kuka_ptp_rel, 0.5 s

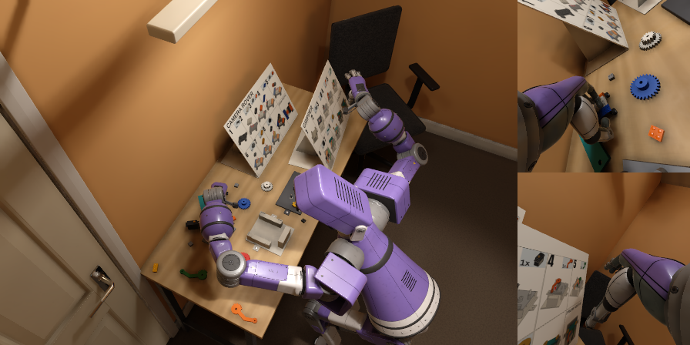R joints 17 71 57 120 27 -82 45, 447 -599 239, 42 -49 -77, 50 -58 64, 96, tips 15 -12 123, 21 106 124, 4 106 125, -13 107 122. L joints 132 33 -98 80 100 -50 -20, 649 69 24, 11 8 -99, -48 88 2, 12, tips 18 -28 107, 18 -65 107, 7 -44 66, -10 -42 59. Torso joints 264. Base. Camera -19 699 1495, 34 -47 -82, -82 -57 -2

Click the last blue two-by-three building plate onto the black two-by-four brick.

L: PTP_REL {A1 0.37, A2 -0.14, A3 0.78, A4 -1.09, A5 0.78, A6 -1.19, A7 -1.02}
L: SET_index({index_x 0.1, index_y 0.1, index_z -0.3})
L: SET_middle({middle_x 0.0, middle_y 0.0, middle_z 6.4})
L: SET_ring({ring_x 0.0, ring_y 1.0, ring_z 5.2})
